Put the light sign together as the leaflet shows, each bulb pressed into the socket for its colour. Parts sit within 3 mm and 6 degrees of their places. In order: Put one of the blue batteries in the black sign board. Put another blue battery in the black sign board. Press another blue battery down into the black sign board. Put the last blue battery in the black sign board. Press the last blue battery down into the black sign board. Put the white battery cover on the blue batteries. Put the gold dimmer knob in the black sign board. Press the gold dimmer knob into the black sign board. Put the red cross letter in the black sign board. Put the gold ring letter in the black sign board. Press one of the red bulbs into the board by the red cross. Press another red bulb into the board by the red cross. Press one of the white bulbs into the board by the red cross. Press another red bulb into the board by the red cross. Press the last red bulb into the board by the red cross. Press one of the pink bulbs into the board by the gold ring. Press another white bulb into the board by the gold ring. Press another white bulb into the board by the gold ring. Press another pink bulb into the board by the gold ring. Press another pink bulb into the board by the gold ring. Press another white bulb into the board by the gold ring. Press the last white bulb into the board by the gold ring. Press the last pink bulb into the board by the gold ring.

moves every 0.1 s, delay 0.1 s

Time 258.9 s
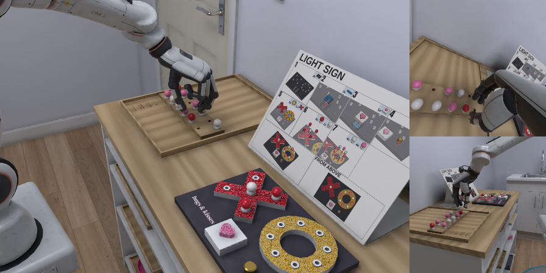C534 R491640507500600500600500509031t521540676i534592678m509592678r486557594l469555585e404537420

R499508502
hold
R500499499
hold
hold
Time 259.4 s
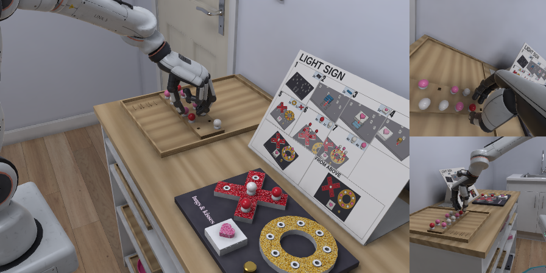C534 R491644509500600501600500509031t521540676i534592678m509592678r486557594l469555585e406538422

hold
R500499498
R500499497
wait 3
R500500500
R501502500
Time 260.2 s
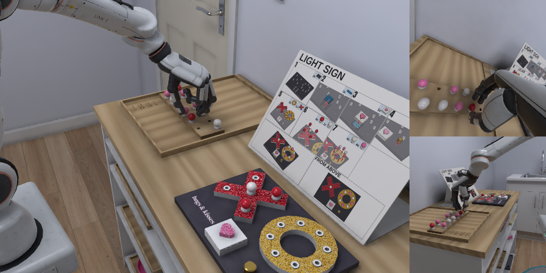C534 R491644509500600501600500509031t521540676i534592678m509592678r486557594l469555585e406538422

R501504500
R500505500
R500505500
R500505499
R500504499
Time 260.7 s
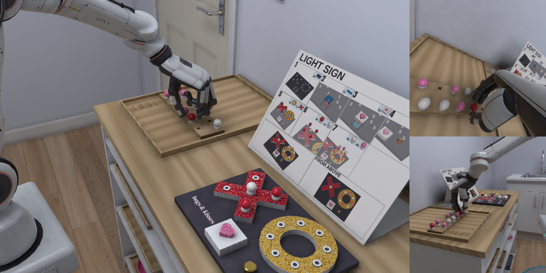C534 R491647509500600501600500509031t521540676i534592678m509592678r486557594l469555585e406539423

R499503499
R499502499
R500501499
hold
hold
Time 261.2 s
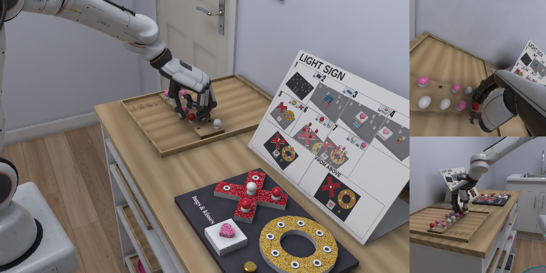C534 R491649509500600501600500509031t521540676i534592678m509592678r486557594l469555585e407539424

hold
Rt500504500i500495500m500495500
hold
Rt500504500i500495500m500495500
Rt500503500i500495500m500495500
Rt500503500i500495500m500495500
Rt500503500i500495500m500495500
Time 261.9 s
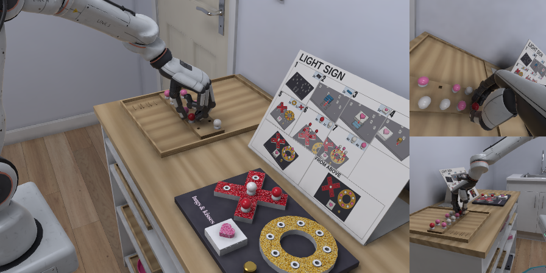C534 R491649509500600501600500509020t521545676i534586678m509586678r486557594l469555585e407539424

Rt500499500i500495500m500500499
Ri500494500m500501499
Rt500506499i499498499m500496499l501500499
Rt501514497i498496498m500492498r500500496l501501497
Rt502516496i498495498l501501496
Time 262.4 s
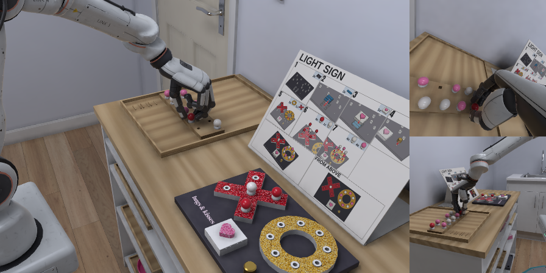C534 R491649509500600501600500509016t521545677i534580679m509584678r486557594l470555585e407539424

Rt502516495i499493497m499492496r500500496l501501496
Rr500500496l501501496
R500498499r500500496
R500496499t501515496m500492497r500501496l500501497
R500494500r500501496l500500497
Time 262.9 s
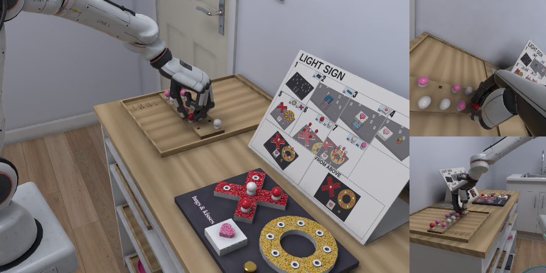C534 R491649509500600501600500509013t522547676i534581678m508583678r486557587l471557578e407539424

R500493500r500501496l500501497
R499493499
R499493499t501516495i498492497m499491496r499501497l500501497
R500494499
R500494499t501517495r499502498l499501498
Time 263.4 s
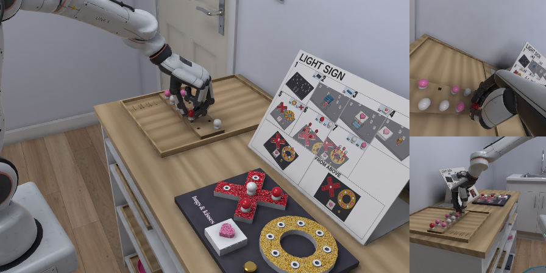C534 R491646510500600501600500509013t522547676i534581678m509583678r486558582l470558574e406539423

R500494499m500491496
R500493499r500502499
R500493499
R500493499
R500494499
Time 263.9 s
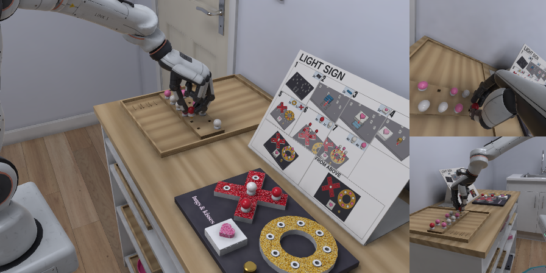C534 R491643510500600501600500509013t522547676i534581678m509583678r486561580l468559572e406538422

R500493499
R500493499
hold
hold
hold
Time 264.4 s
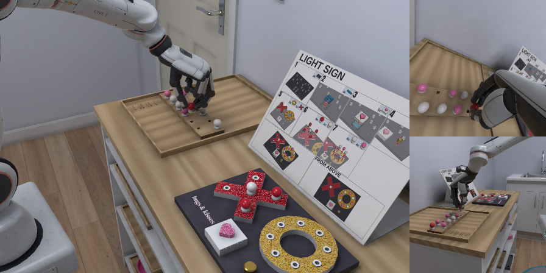C534 R491640510500600501600500509013t522547676i534581678m509583678r486561580l468559572e405538421

R503492492t500516495i498493498l501500500
R507484483500499500500
R512482471500498500500t500518494i498492497m500490495
R515486462500497500500t500519494
R516489455500496500500t500521493i498490497m499488495
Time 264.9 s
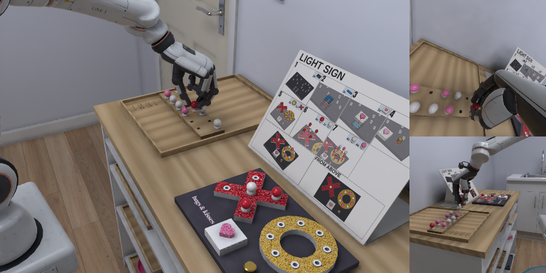C534 R494635503500600501599500511013t522547676i533581678m509583678r486561580l469559572e403536416

R515491452500496500500
R515493452500496500500
R517494454500495500500t501521493
R520495456499495499500
R523497457499496499500
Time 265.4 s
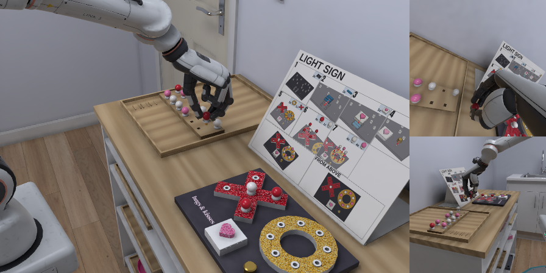C534 R504631479499600501598500519013t521548676i533581678m508582678r486561580l469559572e397534404

R527499459500496500500
R529499462500496500500
R529501462499496499500
R529502461499495499500
R528504461500496499500
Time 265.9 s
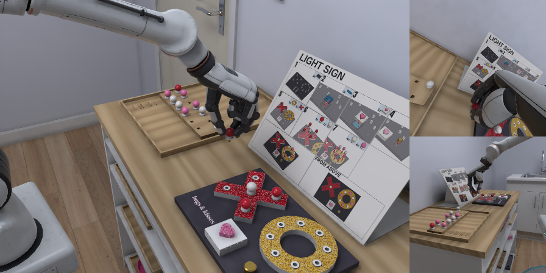C534 R519631457499600501596500528013t521548676i533581678m508582678r486561580l469559572e399534402

R527506462500497499500
R521512467
R514517474
R507518485
R502515493499500499500
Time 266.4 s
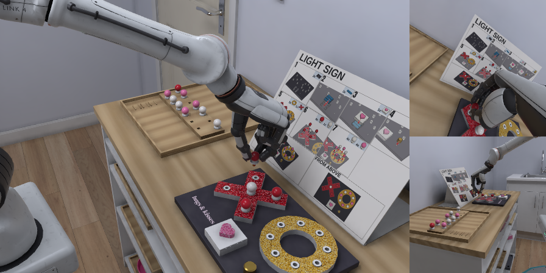C534 R532636439499600501594500533013t521548676i533581678m508582678r486561580l469559572e407535402

R499508498
R498503499
hold
hold
hold
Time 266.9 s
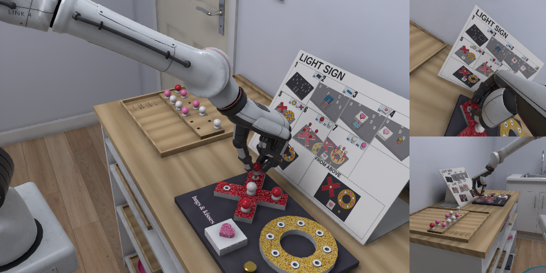C534 R533641437500600501594500533013t521548676i533581678m508582678r486561580l469559572e409536402

hold
R499499501
hold
hold
R499500500
Rt500520493m500488494
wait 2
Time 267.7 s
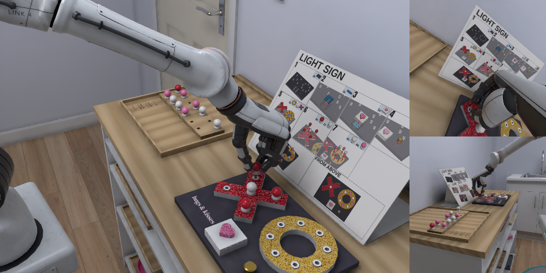C534 R533641437500600500594500533013t521547676i533581678m509582678r486561580l469559572e409536402

R500501500
R500502501
R500503501
R500502500
R500502500
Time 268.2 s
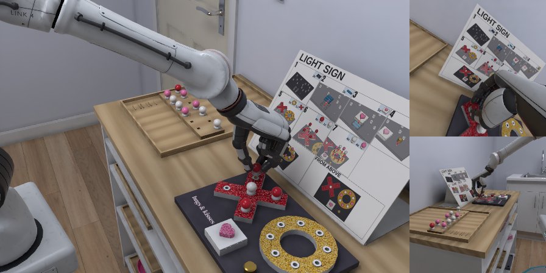C534 R533642438500600500594500533013t521547676i533580678m509582678r486561580l469559572e410536402

R499501499
R499501499
R499501499
hold
R499501499
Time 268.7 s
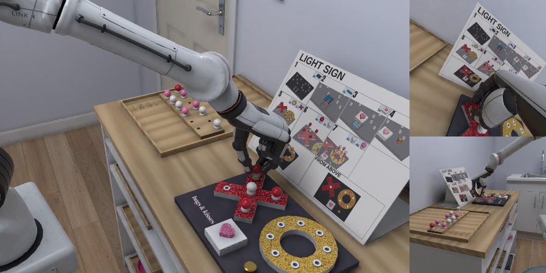C534 R533643438500600501594500533013t521547676i533580678m509582678r486561580l469559572e410536402

R499502499
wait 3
Rt501526491i498489495m499486493
R499502500t501527490i498488495m499485492
R499503500
R499503499m499485493
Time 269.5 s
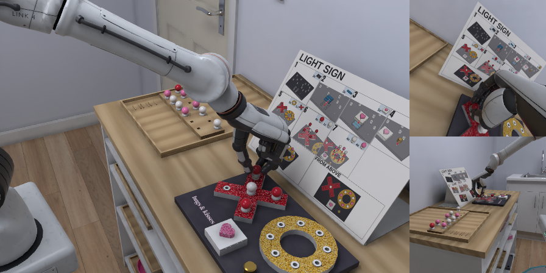C534 R533644438500600501594500533012t521548676i534580678m509582677r486561580l469559572e410536402

R500503499
R500504499
hold
R500505499
hold
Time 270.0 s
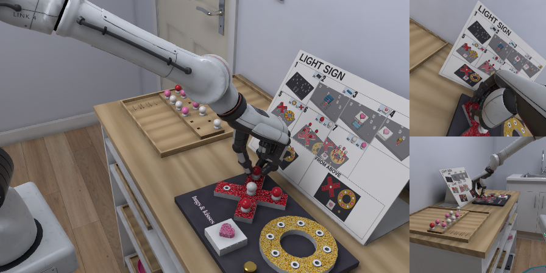C534 R533644437500600501594500533012t521548676i534580677m508582677r486561580l469559572e411536402

R500506499
R499506500
R499506500
hold
R499506499
